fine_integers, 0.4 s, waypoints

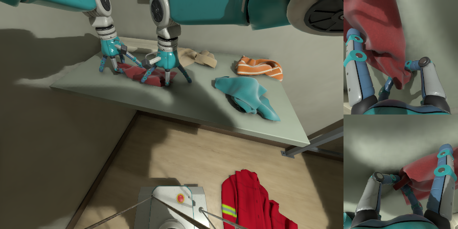R 526 19 779, 1 5 -100, 100 6 2, 4, tips 0 -11 117, 90 0 113, 0 6 114, -90 0 114. L 605 211 780, -1 -6 -100, -100 -1 1, 4, tips 0 11 116, 92 0 112, 0 -6 113, -92 0 112. Base. Head 0 52. Camera 152 0 1054, 61 0 -79, 0 -100 0
52585,1945,77931,-21385,-22649,-755,366,0,-1092,11732,9033,0,11332,0,614,11428,-8955,0,11384,60540,21121,78000,21959,-21796,474,363,0,1114,11555,9191,0,11208,0,-589,11295,-9217,0,11194,0,0,0,3,9084

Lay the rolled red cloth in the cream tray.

52605,1914,77923,-21392,-22649,-764,1852,0,-1689,12104,9008,0,11380,0,1775,12136,-9008,0,11417,60525,21093,78024,21951,-21799,474,3986,0,2540,12418,9633,0,10824,0,-2503,12384,-9599,0,10872,-24,1,0,-18,9084
